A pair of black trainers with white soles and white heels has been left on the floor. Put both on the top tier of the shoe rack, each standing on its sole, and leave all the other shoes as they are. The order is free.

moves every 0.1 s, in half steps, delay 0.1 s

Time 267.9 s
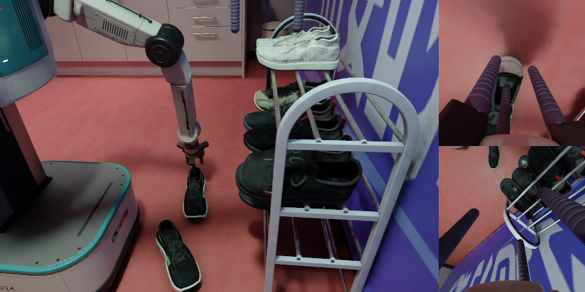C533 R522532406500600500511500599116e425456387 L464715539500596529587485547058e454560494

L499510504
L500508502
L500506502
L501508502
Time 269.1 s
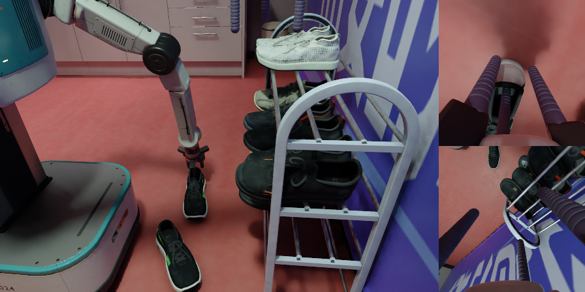C533 R522532406500600500511500599116e425456387 L464722541500596529587485547058e450567496

L501506502
L501508502
L499508504
L499508504
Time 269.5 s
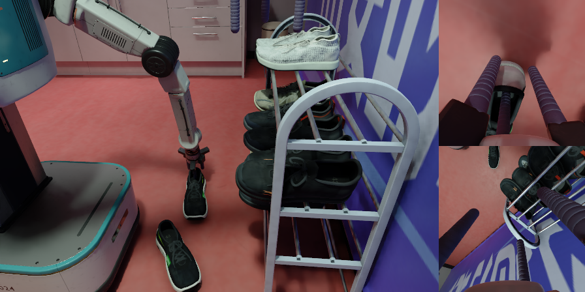C533 R522532406500600500511500599116e425456387 L464724542500596529587485547058e449569497

L500508502
L501508502
L501508504
L499510504
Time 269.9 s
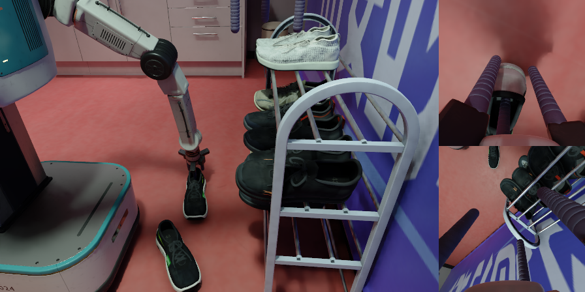C533 R522532406500600500511500599116e425456387 L464727543500596529587485547058e447572499

L497510503
L501508502
L500498500
L500498500
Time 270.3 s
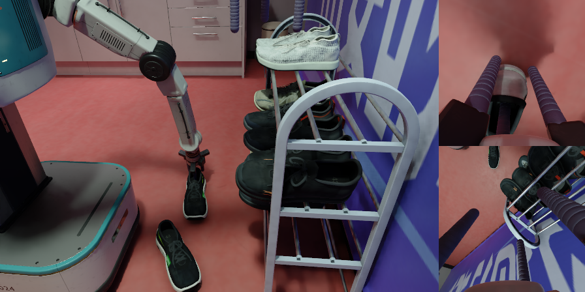C533 R522532406500600500511500599116e425456387 L464728543500596529587486547058e446573500

hold
hold
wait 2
L500498500500500500474
L502500500
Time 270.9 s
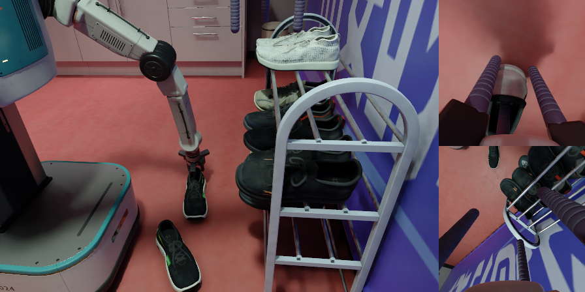C533 R522532406500600500511500599116e425456387 L464728543500596529587485547058e446573500

hold
hold
L500496502502500500492
L500498500
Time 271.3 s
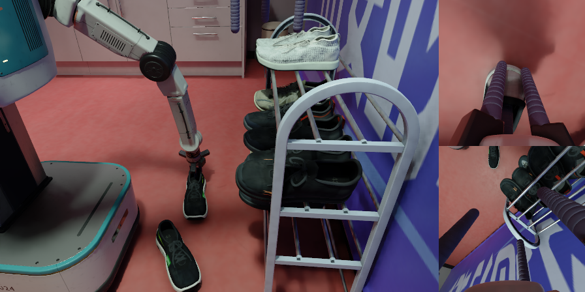C533 R522532406500600500511500599116e425456387 L464728543500596529587486547027e446574500

L500502502
hold
hold
L498498500500500498476
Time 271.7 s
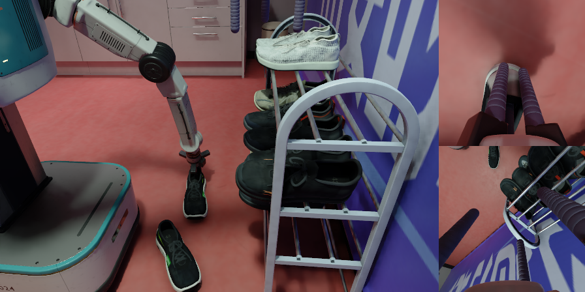C533 R522532406500600500511500599116e425456387 L464729543500596529587486547024e445574500

hold
hold
L500498500500500500500
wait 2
L500492500
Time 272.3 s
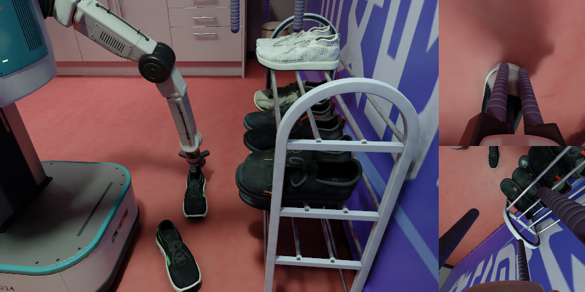C533 R522532406500600500511500599116e425456387 L464729543500596530587485547022e445575500

L500488500
L500482500
L500476500
L500470498
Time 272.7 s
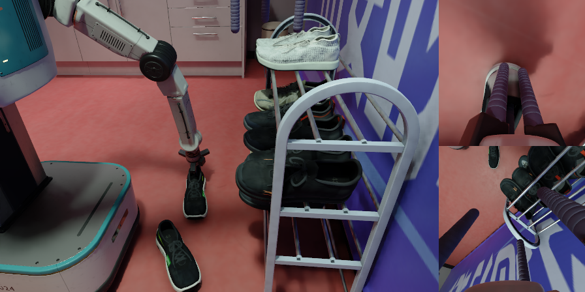C533 R522532406500600500511500599116e425456387 L464725544500595531587485547022e447571498

L500466498
L500464498496500501500
L498466500
L498470500
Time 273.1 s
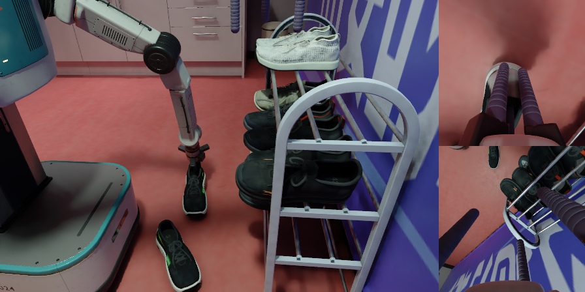C533 R522532406500600500511500599116e425456387 L464719543500595530587485547022e452564498

L500474500
L500480500
L498484500
hold
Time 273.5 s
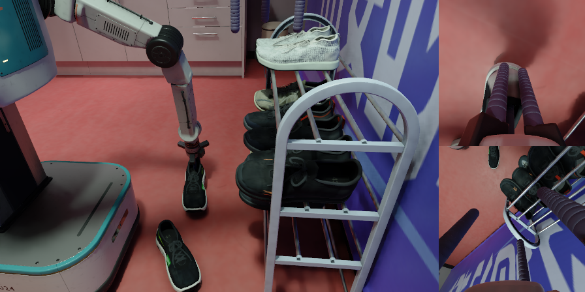C533 R522532406500600500511500599116e425456387 L464715544500595530587485547022e454560497

hold
hold
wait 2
L497484497496498499500
L497468495
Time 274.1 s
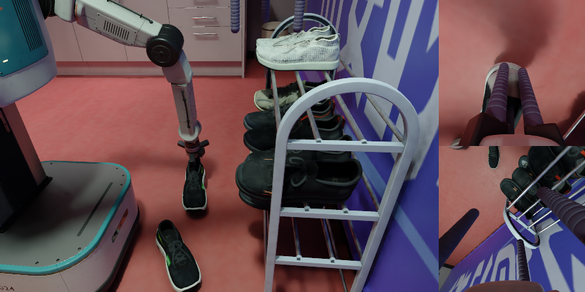C533 R522532406500600500511500599116e425456387 L464715543500595530587485547022e454559497

L499454498494500500500
L498442500494500500500
L497428497494498499500
L497416495494496499500
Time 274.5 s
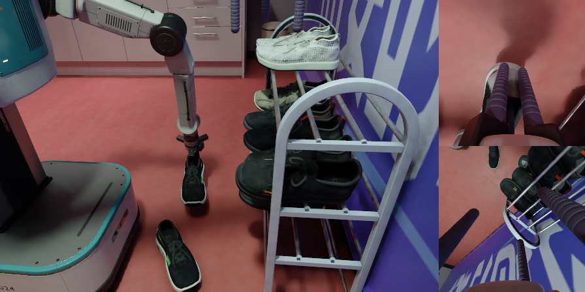C533 R522532406500600500511500599116e425456387 L463702543501596527586486548022e459546499

L496410493494494500500
L496412491
L497414489496496501500
L497416489496494501500
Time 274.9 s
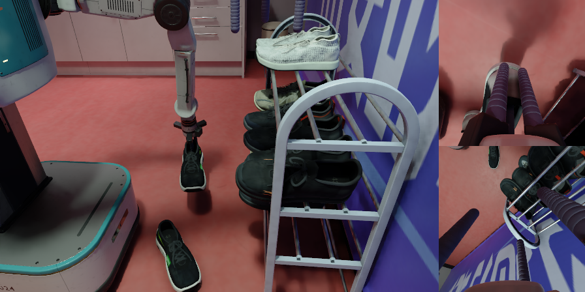C533 R522532406500600500511500599116e425456387 L463685542500597525585487551022e463526500

L497414489496492501500
L496412491496494501500
L495410488496494501500
L494410484498492501500
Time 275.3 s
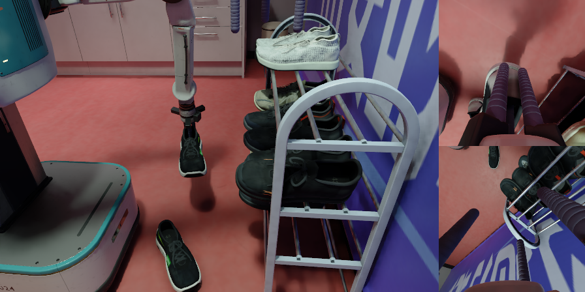C533 R522532406500600500511500599116e425456387 L462666540499597523583488555022e462506501

L496412484498490501500
L495412486498490501500
L499412481496490501500
L500412475496490499500
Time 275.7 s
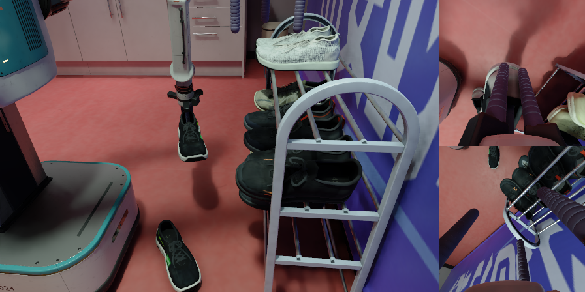C533 R522532406500600500511500599116e425456387 L461645536497598522578489561022e458487500

L497414472498488500500
L495416472498488501500
L497416470496488501500
L499414471496486499500
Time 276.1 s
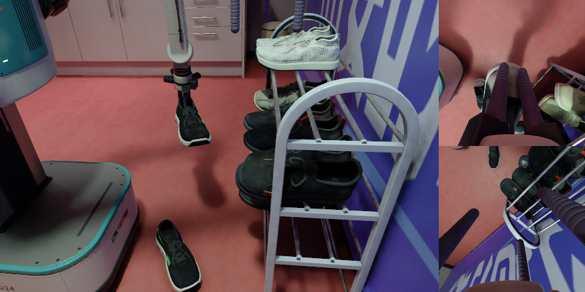C533 R522532406500600500511500599116e425456387 L461629530495598521573489567022e449469495

L499414471496486499500
L501416471496486501500e448438476
L502416469496484501500e447442472
L500416467496484499500e443444481
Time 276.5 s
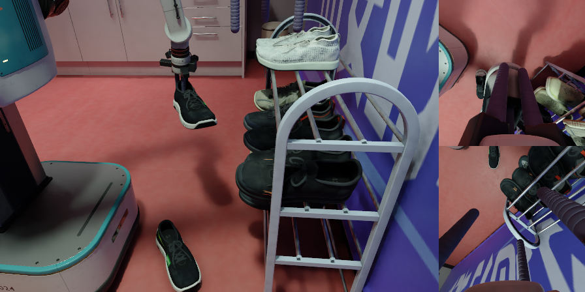C533 R522532406500600500511500599116e425456387 L461610524493598519565490575022e437454489

L500418467496482499500e439446486
L499418465496482499500e436452484
L501420463496480499500e439458482
L504424460496478499500e445466482
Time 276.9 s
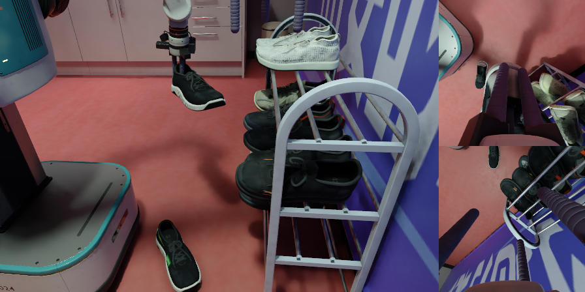C533 R522532406500600500511500599116e425456387 L461592517491598517554490583022e422442483

L509424457496478499500e447472480
L513424456496478499500e450476479
L516422453496476499500e452480479
L517424449494474499500e456486478
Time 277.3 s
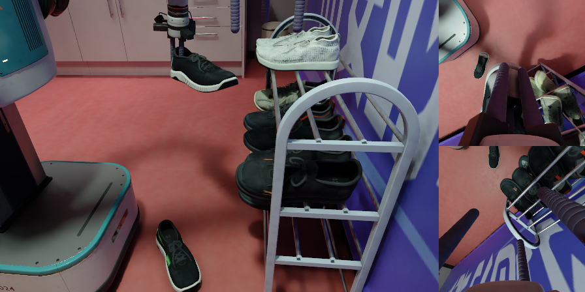C533 R522532406500600500511500599116e425456387 L463576508488598515539491592022e409437476

L522432448495470497500e468492479
L526444449497468497500e483494496
L529458450496468499500e498496510
L531470450494468499500e508500517
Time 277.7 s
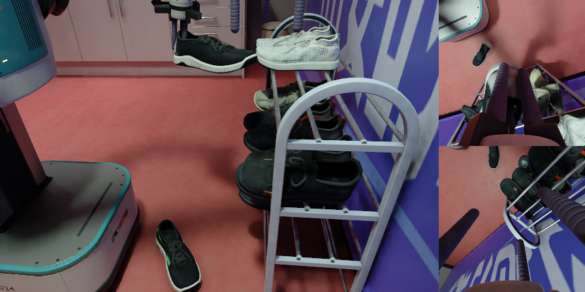C533 R522532406500600500511500599116e425456387 L469562496485598511513491599022e404435472

L537480452495470497500e520504518
L546486456497470495500e528510505
L554488460497468495500e537516501
L559488464497468495500e542516515
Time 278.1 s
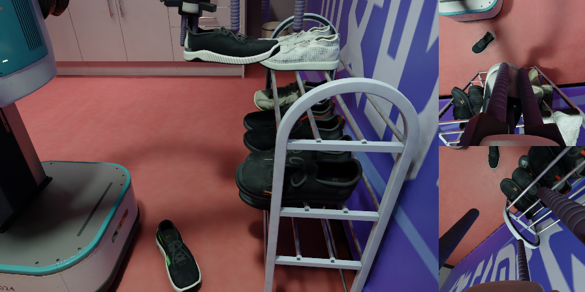C533 R522532406500600500511500599116e425456387 L477559487484598506492492599022e409438473

L556490467497474495500e540516514
L548494473497478495500e535520501
L537496478499482496500e528518495
L526498486499488496500e519514497
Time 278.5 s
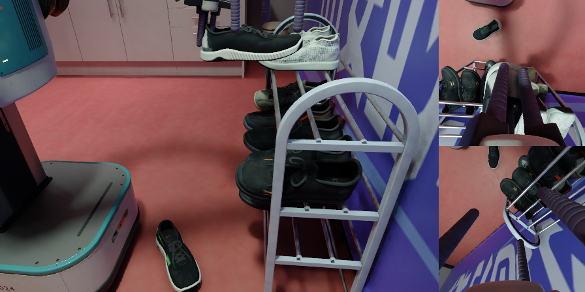C533 R522532406500600500511500599116e425456387 L489558481483599502472493596022e417441473

L514498493e511508499
Le504502499
Le502500500
L498496500501500496500
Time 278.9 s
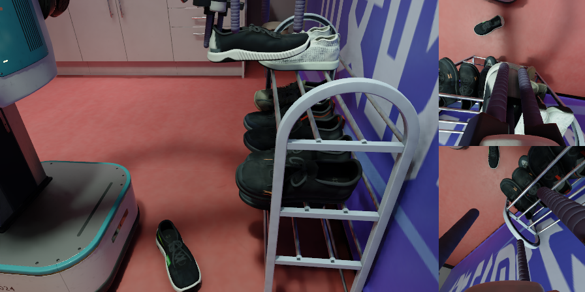C533 R522532406500600500511500599116e425456387 L491558479484599501468493595022e418442473

L498496500501500494500
hold
hold
L507496496
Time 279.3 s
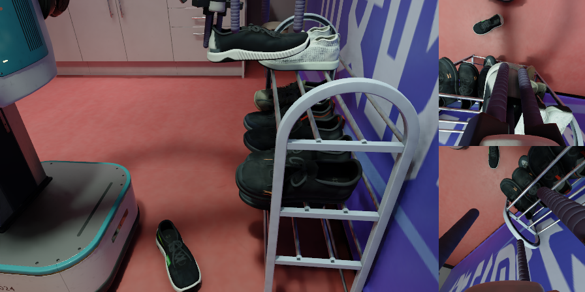C533 R522532406500600500511500599116e425456387 L491559479485599502468493595022e417442473

L518498492
L529498491500500498500
L542498490500498498500
L553500485
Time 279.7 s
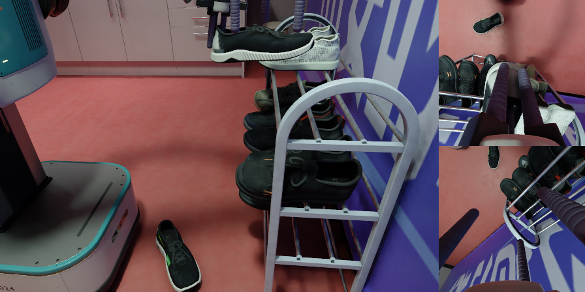C533 R522532406500600500511500599116e425456387 L496559478484599503468492594022e423445472

L560504482500498498500
L563506481
L563508481500498498500
L560508484
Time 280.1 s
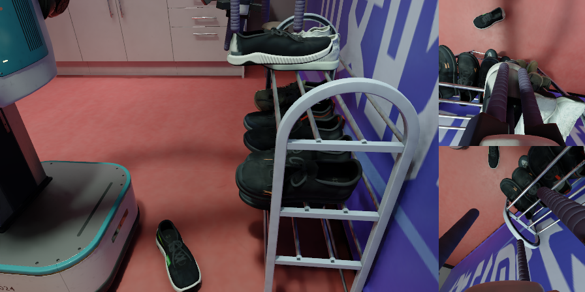C533 R522532406500600500511500599116e425456387 L510561474482598503467491594022e434455473

L561510489500498498500
L562514493
L560522493500498498500
L551524493499498498500
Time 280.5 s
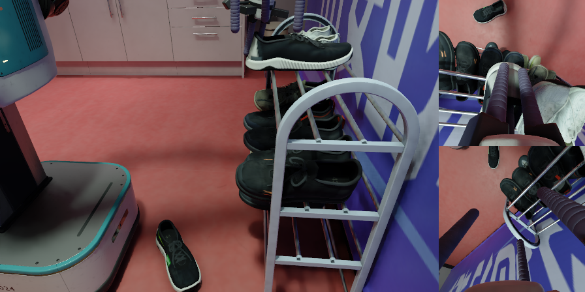C533 R522532406500600500511500599116e425456387 L524564472480598504465489593022e445467475

L543522494499498498500
L530512495
L520506495
L509500496501500496500
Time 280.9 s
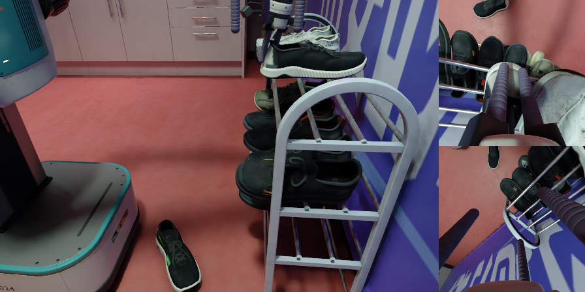C533 R522532406500600500511500599116e425456387 L532569471479598503464489593022e451477477

hold
hold
hold
L498498500
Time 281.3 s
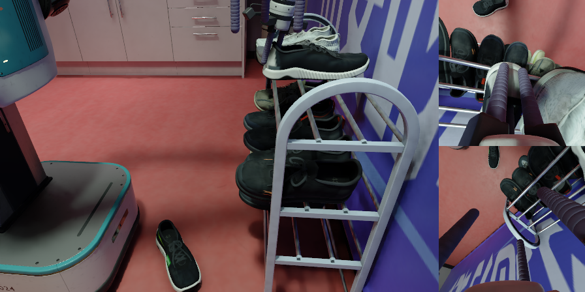C533 R522532406500600500511500599116e425456387 L533570471479598504464489593022e452477477

L498500500
L500502500499500498500
L500504500
L498504500
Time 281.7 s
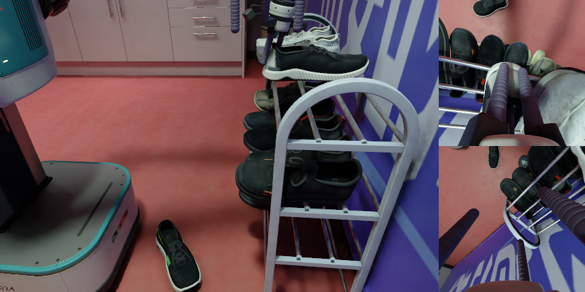C533 R522532406500600500511500599116e425456387 L533571471479598503464489593022e452478477

L499504498
L500502498
L500502498
L499504498
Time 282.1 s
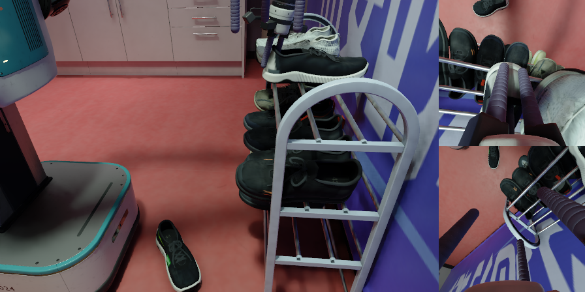C533 R522532406500600500511500599116e425456387 L533573471479598503464489593022e452479477

L499506498
L498504500
L500504500
L500504500
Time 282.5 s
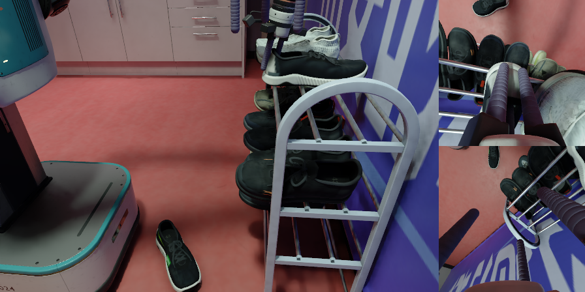C533 R522532406500600500511500599116e425456387 L533574471479598503464489593022e453479476

L498496500
hold
hold
hold
